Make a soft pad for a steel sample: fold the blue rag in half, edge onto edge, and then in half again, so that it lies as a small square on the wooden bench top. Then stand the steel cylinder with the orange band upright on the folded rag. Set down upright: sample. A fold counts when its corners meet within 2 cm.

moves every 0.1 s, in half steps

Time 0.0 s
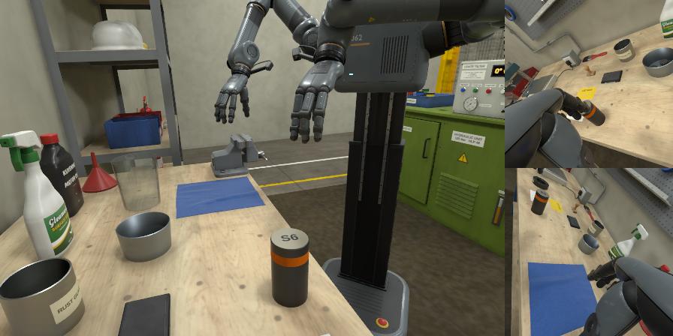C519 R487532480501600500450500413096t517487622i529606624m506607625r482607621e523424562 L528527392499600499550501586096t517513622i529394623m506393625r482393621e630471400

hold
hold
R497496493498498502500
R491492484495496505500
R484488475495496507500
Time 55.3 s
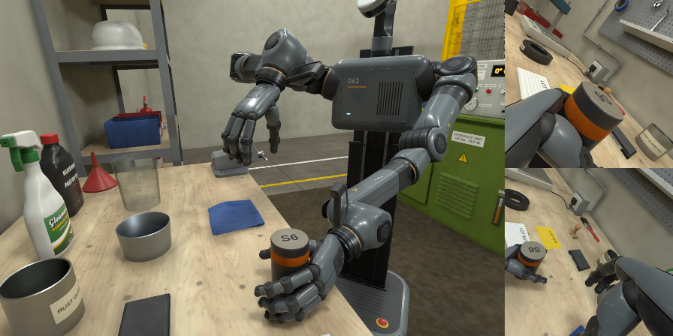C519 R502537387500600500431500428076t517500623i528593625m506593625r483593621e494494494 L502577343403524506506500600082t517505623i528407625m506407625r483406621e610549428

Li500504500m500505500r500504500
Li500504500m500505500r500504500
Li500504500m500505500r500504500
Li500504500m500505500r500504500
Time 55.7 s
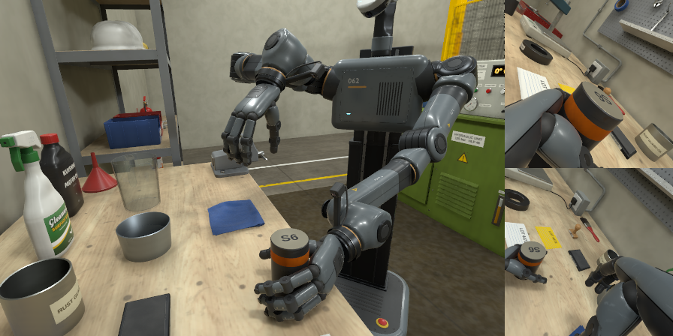C519 R502537387500600500431500428076t517500623i528593625m506593625r483593621e494494494 L502577343403524506506500600076t517505623i527412625m506414625r484411621e610549428

Li500504500m500505500r500504500
Li500504500m500505500r500504500
Li500504500m500505500r500505500
Li500505500m500505500r500505500
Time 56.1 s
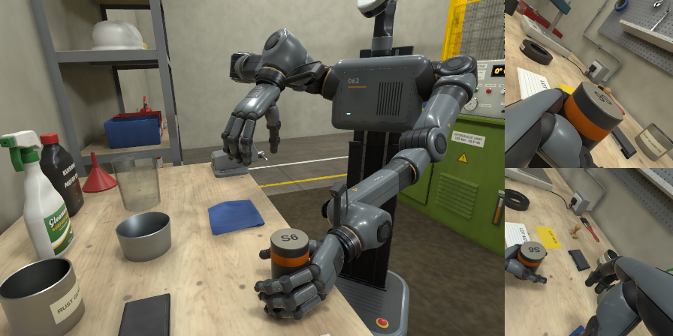C519 R502537387500600500431500428076t517500623i528593625m506593625r483593621e494494494 L502577343403524506506500600070t517505623i527417625m506420625r484416621e610549428

Li500505500m500505500r500505500
Li500505500m500505500r500505500
Li500505500m500505500r500505500
Li499505500m500505500r500505500
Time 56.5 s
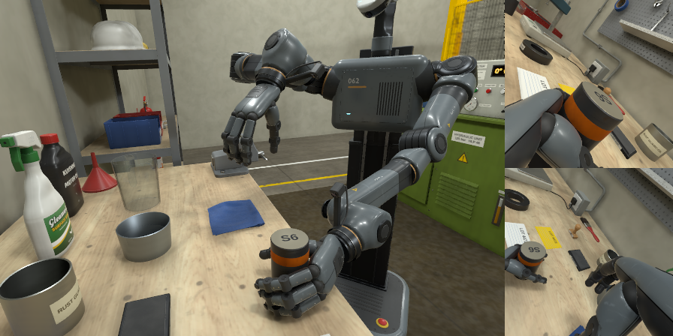C519 R502537387500600500431500428076t517500623i528593625m506593625r483593621e494494494 L502577343403524506506500600064t517505623i526423625m506426625r485423621e610549428

Li499506500m500505500r500506500
Li500500499m500505500r501506500
Li500498500m500505500r501506500
Lm500505500r501506500
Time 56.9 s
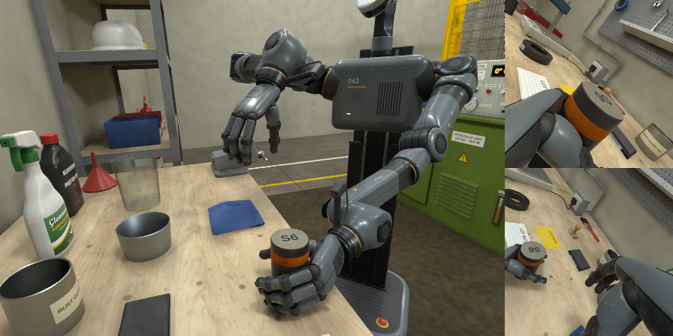C519 R502537387500600500431500428076t517500623i528593625m506593625r483593621e494494494 L502577343403524506506500600060t517505623i526425624m506433625r485430621e610549428

Lm500505500r501506500
Lm500505500r501506500
Lm500505500r501506500
Lm500505500r501506500
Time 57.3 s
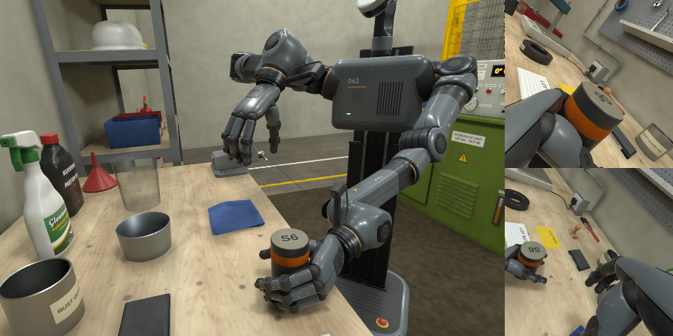C519 R502537387500600500431500428076t517500623i528593625m506593625r483593621e494494494 L502577343403524506506500600058t517505623i526424625m506439625r486437622e610549428

Lm500505500r500501499
Lm500505500
Lm500506500
L498500502m500505500
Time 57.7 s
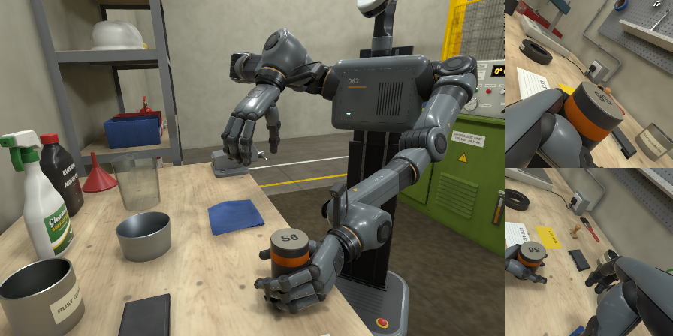C519 R502537387500600500431500428076t517500623i528593625m506593625r483593621e494494494 L502577343403524506506500600055t517506623i526424625m506445625r486437621e610549428

Lt500486502i499507499m500502498r500501500
Lt501472502i499514497m500505496r500503499
L498500500t501463499i499519495m500508494r500505498
Lt501471498i499514496m500509495r501507498
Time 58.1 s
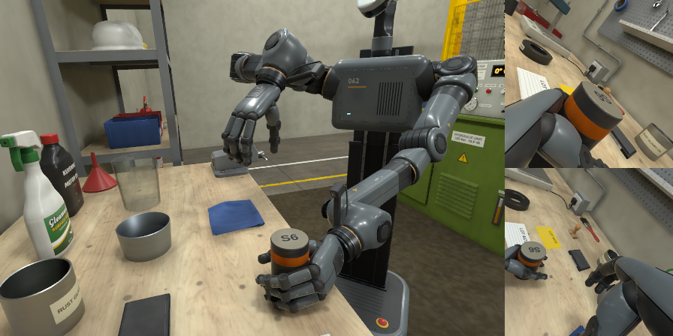C519 R502537387500600500431500428076t517500623i528593625m506593625r483593621e494494494 L502577343403524506506500600032t517489625i525434623m506447623r486438620e610549428

Li499509498r501507498
Lt500485499i500505499
Li500505500r501507498
hold
L498500502
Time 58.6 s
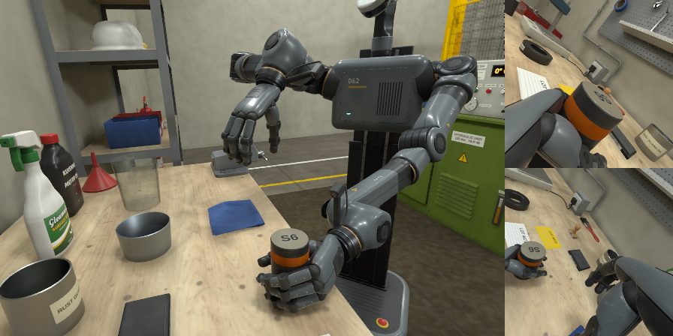C519 R502537387500600500431500428076t517500623i528593625m506593625r483593621e494494494 L502577343403523506506500600025t518483624i525435623m506448622r486439620e610549428

L494500511500502498500t499485499i500507498m500506498
L490500523500506498500
L485500538500508498500
R499498504e500494502 L482500552500508500500
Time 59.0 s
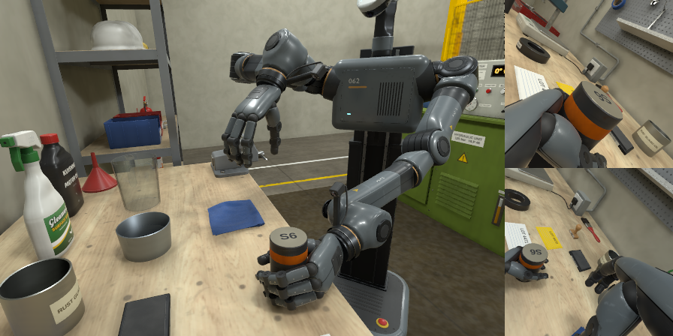C519 R503537386500600500431500427076t517500623i528593625m506593625r483593621e494494493 L502577346403524509509500600025t518483624i525435622m506448623r486439620e612552428

R497498508e500492502 L477500561500508500500
L473500566500510498500t498485499i500505500e514522513
L475498567500512498500e517522507
L478498565502512500500e517520509
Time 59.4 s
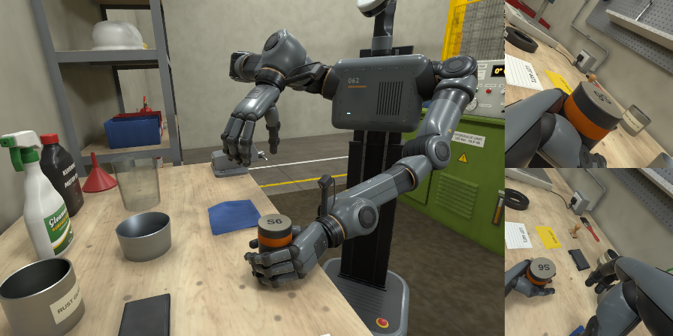C519 R502537387500600500431500428076t517500623i528593625m506593625r483593621e494493494 L497577359404524516517500599026t517483624i525434623m506448623r486439620e616556431

L480498563502512500500e514518511
L478498565500512500500e510516510
R499498504 L477498567500510500500e508514510
L478498565500510498500i500508498m500506498e506512509
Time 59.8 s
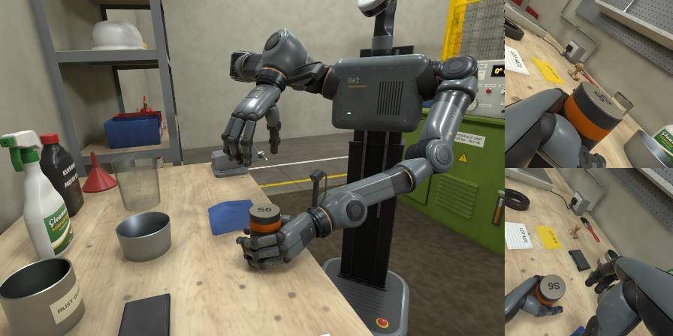C519 R502537387500600500431500427076t517500623i528593625m506593625r483593621e494493494 L493577371406523524525500597026t517483624i525434623m506448623r486439620e618559432

L479498557500510498500
L483498550500510500500
L486498540t499485499i500505499r501508497
L488498532498504498500
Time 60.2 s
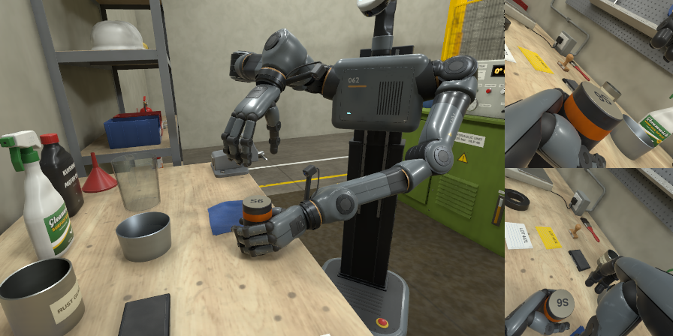C519 R502537387500600500431500427076t517500623i528593625m506593625r483593621e494493494 L490577380407523530531500595025t517483624i525435622m506447623r486439620e619561434

L492498523
L495498513500502500500
hold
hold
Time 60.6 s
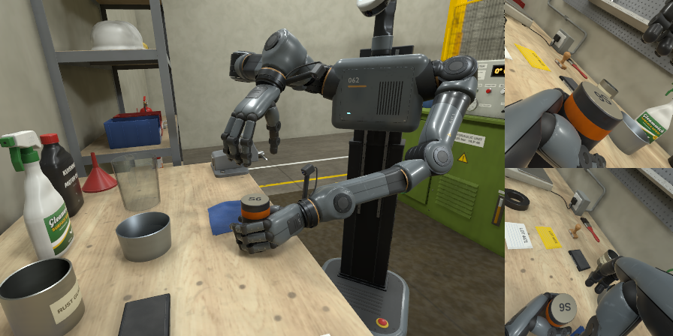C519 R502537387500600500431500428076t517500623i528593625m506593625r483593621e494493494 L490577382408523531532500595026t517483624i525435622m506447623r486439620e619561434

R495514495
R490532488
R488550479
R486558475
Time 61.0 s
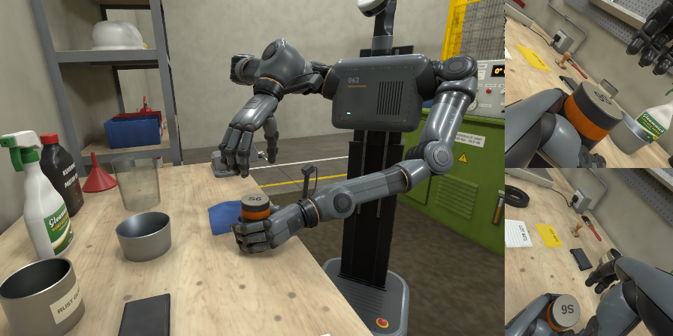C519 R501543384500600500431500427076t517500623i528593625m506593625r483593621e495496492 L490577382408523531532500595026t517483624i525435622m506447623r486439620e619561434

R490554480
R492546488
R495536493 Li500505500m500506498r500507498
R496532497
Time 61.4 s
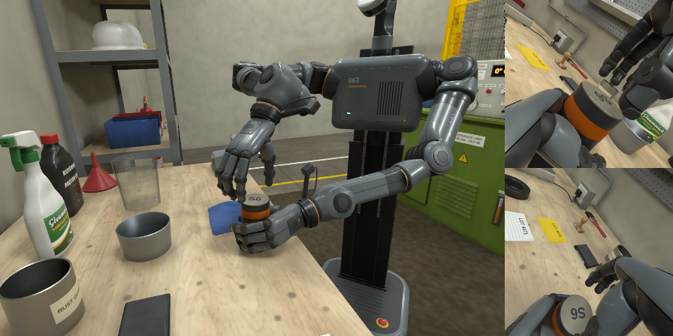C519 R499554380500600501431500428076t517500623i528593625m506593625r483593621e496502488 L490577382408523531532500595026t517483624i525434622m506447623r486439620e619561434

R500528500e500506500
R500528502
R500526502
R500524502
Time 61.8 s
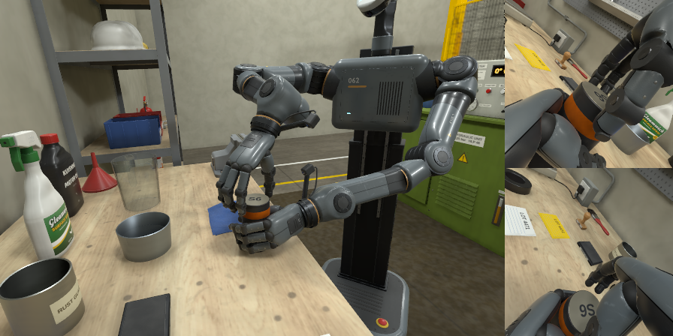C519 R499560380500600500431500427076t517500623i528593625m506593625r483593621e496504488 L490577382408523531532500595027t517483624i525433623m506447624r486439620e619561434

R499514504
R499504504
hold
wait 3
R499498504
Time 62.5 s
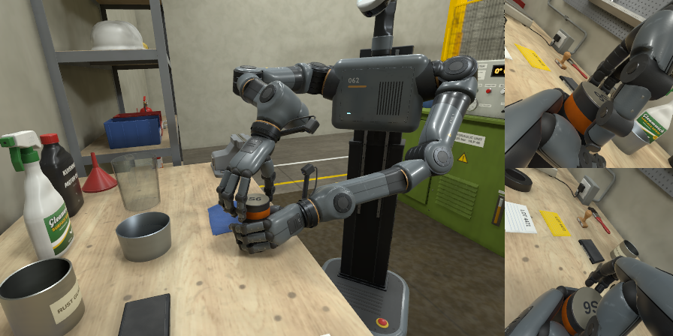C519 R499562380500600500431500428076t517500623i528593625m506593625r483593621e496505488 L490577382408523531532500595027t517483624i525433623m506447624r486439620e619561434

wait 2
R500498502
hold
Rt500503500i500497500m500497500r500497500
Rt500505500i499495500m500495500r500495500
Rt500505500i499495500m500495500
Rt500505500i499495500m500495500r500495500
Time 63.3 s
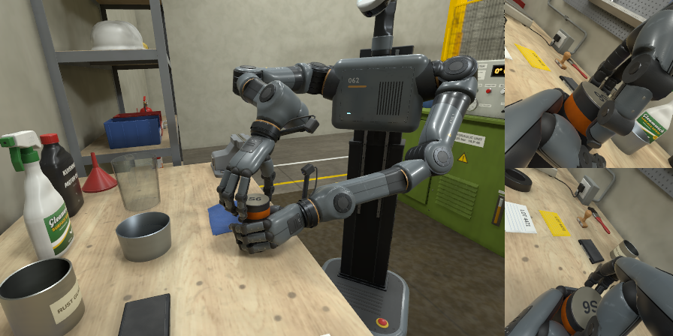C519 R499562380500600500431500428068t517504623i527588625m506589625r484589621e496505488 L490577382408523531532500595027t517483624i525433623m506447624r486439620e619561434

Rt500505500i500495500m500495500r500495500
Rt500505500i500495500m500495500r500495500
Rt500505500i500495500m500495500r500495500
Rt500499500i500495500m500495500r500495500 Li500506499m500505498
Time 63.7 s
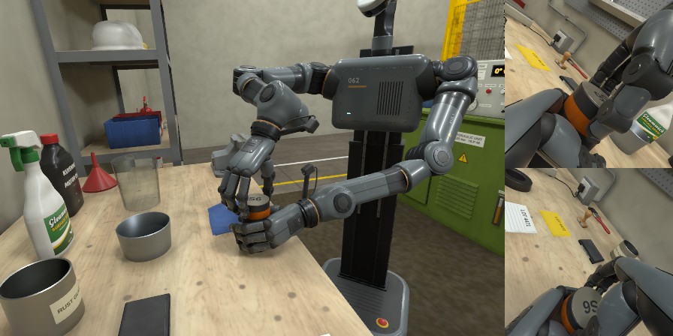C519 R499562380500600500431500427058t517508623i527582625m506583625r484583621e496505488 L490577382408523531532500595027t517483624i525433623m506447624r486439620e619561434

Rt500499500i500495500m500495500r500495500
Ri500499500m500495500r500495500
Ri500501500m500495500r500495500
Rt500509500i500496500m500499500r500496500 Lt498484499i501505500
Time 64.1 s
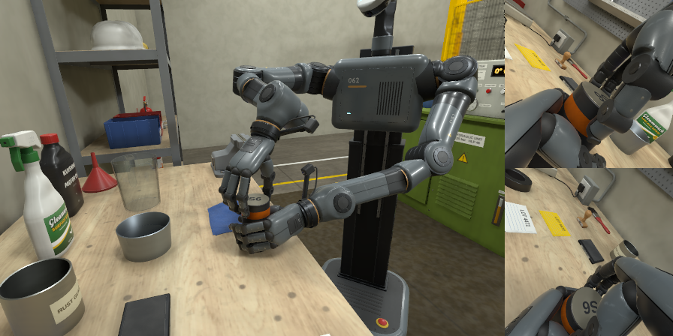C519 R498562380500600500431500428056t517507623i527581625m506579625r485577621e496505488 L490577382408523531532500595027t517483624i525433623m506447624r486439620e619561434

Rt501522498i499489499m500496499
Rt502534494i499482497m500492497
Rt503535493i499481496m500490497 Li500507498r500507498
Rt503536493i498479496m500487497r500498500
Rr500497500
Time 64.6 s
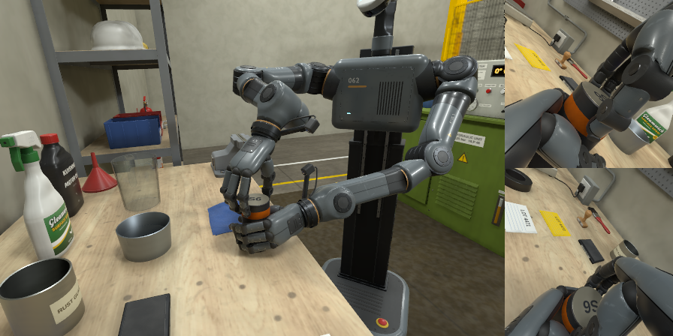C519 R499562380500600500431500428052t516511624i526579625m506579625r485573621e496505488 L490577382408523531532500595027t516483624i525434623m506446624r486439620e619561434

Ri498479496 Lt499484498i501505500
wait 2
R498496502 L497496506t499485499i500507499
R498494502 L497494506
R498492502 L497490506
R500488502 L497488506
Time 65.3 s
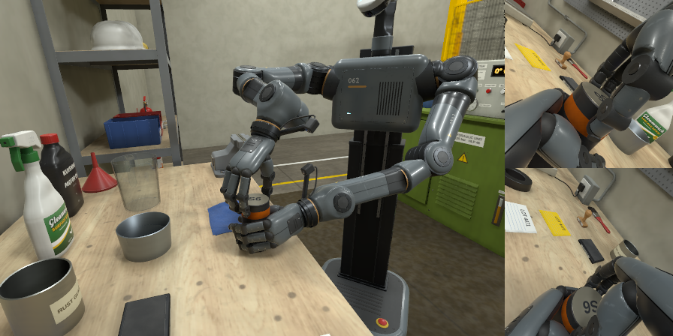C519 R499562380500600501431501428052t516511624i526579625m506579625r485572621e496505488 L490577382408523531532499595027t516482624i525433623m506446624r486439620e619561434

R500484502 L497484506
R500480502 L499478506i501506499
R502476500 L499474506
R506470501 L503470507
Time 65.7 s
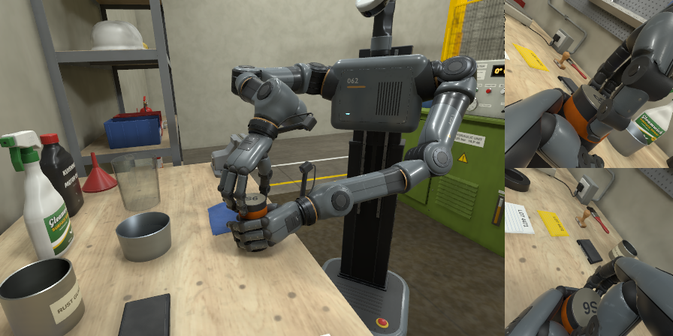C519 R497560380500600501431501428052t516511624i526579625m506579625r485572621e496504489 L488575383408523531532499595027t514483624i525433623m506447624r486440620e619561434

R508468503 L505470507
R508466501 L505464505t503484499i501505500
R508460501 L503464505t504484499i501505500
R506464503 L503468507i501506500
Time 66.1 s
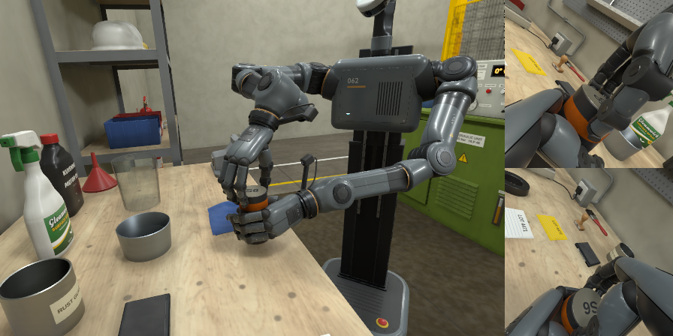C519 R498556380500600501431501428052t516511624i526579625m506579625r485572621e496502488 L489570382408522531532499595027t515483624i525432624m506447624r486440620e621561432

R506474503 L503478507t504484499i500508499m500504499
R505482505t505535492 L503486507
hold
Li500507498m500505498
L502490509
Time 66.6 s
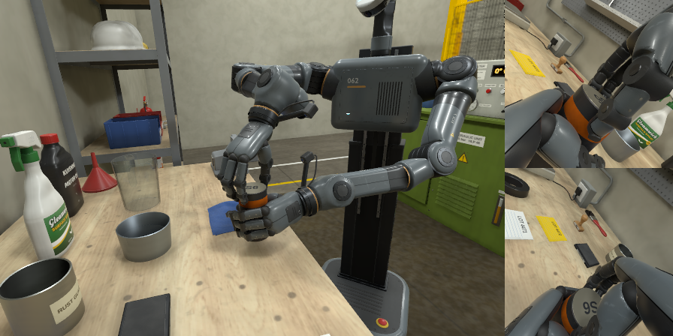C519 R498555380500600501431501428052t516511624i526579625m506579625r485572621e496502489 L489569382408522531532499595027t515483624i525433623m506447624r486440620e621561432

R502484513 L499486516t504483499i501506499
R496480524498504502500 L493484527497504495500i501505500
R489478537498506502500 L486480540497506495500
R485476546498506500500e483486538 L483478550498506498500
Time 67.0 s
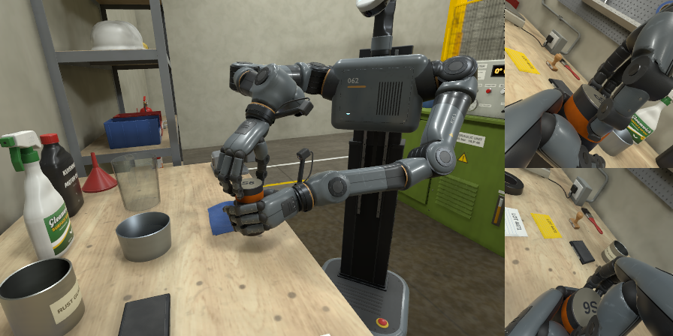C519 R495553385500600500429500430052t516511624i526579625m506579625r485572621e494501492 L487568387409522534535500594027t516483624i525432624m506447624r486440620e620561432

R480476555498508500500e481482545 L478478561498508498500i501507499r500505498
R476476563498510500500e480486553 L475478569497510495500
R473480570500512502500e481488558 L472482574497512495500e486490501
R470484572500512502500e485486560 L469484578498512498500e484488497
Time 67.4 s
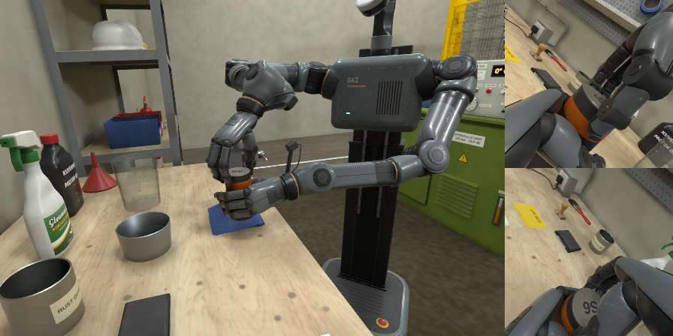C519 R489551398500600500424500435052t516511624i526579625m506579625r485572621e490498503 L480566401412522541542500591027t516483624i525432624m506447624r486441620e618560435

R473490568500512500500e487488559 L472490574499512496500e485488495
R477490559500510500500e491490549 L476492563497510495500e485486495
R486502540e494498533 L485504546496506497500e488490500
R496514524498504502500e496504520 L495514529498504498500e489496504
